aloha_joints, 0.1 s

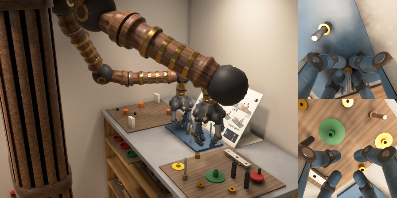R joints 59 69 -114 115 60 -79 -27, 541 -236 161, 0 0 -100, 0 100 0, 40, tips 0 -30 179, 30 0 179, 0 30 179, -30 0 179. L joints 37 28 -67 81 25 -94 48, 659 168 36, -1 2 -100, -94 -34 0, 14, tips 0 17 178, 17 0 177, 0 -16 177, -17 0 177. Torso joints 603. Base. Camera -222 -1219 826, 41 83 -36, 89 -45 -1
[0.642, 0.496, -1.164, 1.420, 0.441, -1.639, 0.844, 0.07, 0.000, 0.017, 0.178, 0.017, 0.000, 0.177, 0.000, -0.016, 0.177, -0.017, 0.000, 0.177, 1.035, 1.209, -1.991, 2.008, 1.055, -1.373, -0.468, 0.20, 0.000, -0.030, 0.179, 0.030, 0.000, 0.179, 0.000, 0.030, 0.179, -0.030, 0.000, 0.179, 0.603, 0.000, 0.000, 0.000]

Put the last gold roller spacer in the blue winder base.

[0.646, 0.496, -1.162, 1.437, 0.441, -1.653, 0.846, 0.15, 0.000, 0.026, 0.179, 0.026, 0.000, 0.178, 0.000, -0.026, 0.178, -0.026, 0.000, 0.178, 1.036, 1.209, -1.991, 2.009, 1.054, -1.373, -0.467, 0.20, 0.000, -0.030, 0.179, 0.029, 0.000, 0.179, 0.000, 0.029, 0.179, -0.029, 0.000, 0.179, 0.603, 0.000, 0.000, 0.000]
